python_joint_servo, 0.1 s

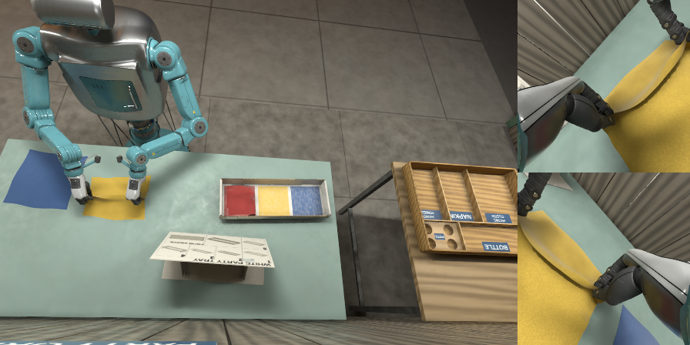R joints 36 16 -46 97 7 -77 42, 526 -79 842, 4 0 -100, 99 11 4, 0, tips 15 34 124, 21 48 125, 4 49 125. L joints 36 24 -47 102 11 -75 44, 520 119 844, 5 -1 -100, -99 10 -5, 0, tips 15 -34 125, 22 -49 125, 5 -48 126. Torso joints 325. Base. Camera 936 499 2076, -42 11 -90, -1 99 13
right.servo_j([0.634, 0.274, -0.808, 1.701, 0.114, -1.343, 0.737])
right.gripper.move(0.000)
right.move_thumb(0.015, 0.034, 0.124)
right.move_index(0.021, 0.048, 0.125)
right.move_middle(0.004, 0.049, 0.125)
left.servo_j([0.631, 0.422, -0.824, 1.787, 0.198, -1.309, 0.772])
left.gripper.move(0.000)
left.move_thumb(0.015, -0.034, 0.125)
left.move_index(0.022, -0.049, 0.125)
left.move_middle(0.005, -0.048, 0.126)
torso.move(0.325)
base.move(0.000, 0.000, 0.000)

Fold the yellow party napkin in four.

right.servo_j([0.635, 0.279, -0.804, 1.744, 0.109, -1.375, 0.739])
right.move_thumb(0.016, 0.043, 0.122)
right.move_index(0.020, 0.043, 0.123)
right.move_middle(0.004, 0.047, 0.124)
left.servo_j([0.641, 0.426, -0.816, 1.812, 0.204, -1.332, 0.769])
left.move_thumb(0.016, -0.045, 0.122)
left.move_index(0.021, -0.043, 0.123)
left.move_middle(0.004, -0.045, 0.124)
